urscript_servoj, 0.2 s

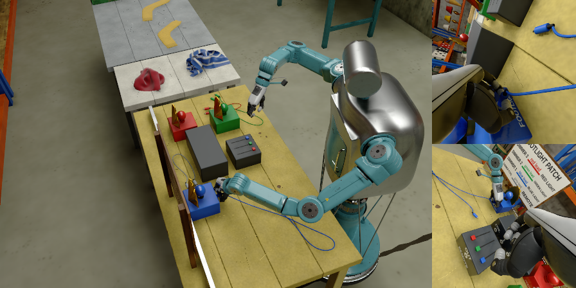R joints 83 65 -61 125 84 -70 14, 447 -206 1034, 0 0 -100, 71 70 0, 13, tips 17 27 107, 17 67 108, 6 44 74. L joints 61 17 -50 65 59 -55 -54, 648 89 834, 37 10 -92, -26 97 0, 0, tips 20 -36 105, 19 -57 108, 7 -44 63. Torso joints 281. Base. Camera 639 1074 2159, 0 -70 -71, -100 6 -6
servoj([1.4475, 1.1340, -1.0687, 2.1809, 1.4653, -1.2191, 0.2525]) # right
rq_move(220) # right
set_thumb([0.017, 0.027, 0.107]) # right
set_index([0.017, 0.067, 0.108]) # right
set_middle([0.006, 0.044, 0.074]) # right
servoj([1.0621, 0.2996, -0.8719, 1.1346, 1.0349, -0.9514, -0.9359]) # left
rq_move(255) # left
set_thumb([0.020, -0.036, 0.105]) # left
set_index([0.019, -0.057, 0.108]) # left
set_middle([0.007, -0.044, 0.063]) # left
set_torso([0.281])
set_base([0.000, 0.000, 0.0000])

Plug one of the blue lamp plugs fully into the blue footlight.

servoj([1.4476, 1.1289, -1.0706, 2.1764, 1.4630, -1.2203, 0.2524]) # right
set_middle([0.006, 0.043, 0.074]) # right
servoj([1.0834, 0.2897, -0.8612, 1.0798, 1.0543, -0.9434, -0.9787]) # left
rq_move(254) # left
set_thumb([0.019, -0.051, 0.096]) # left
set_index([0.022, -0.041, 0.098]) # left
set_middle([0.007, -0.044, 0.064]) # left
set_base([0.000, 0.000, 0.0003])
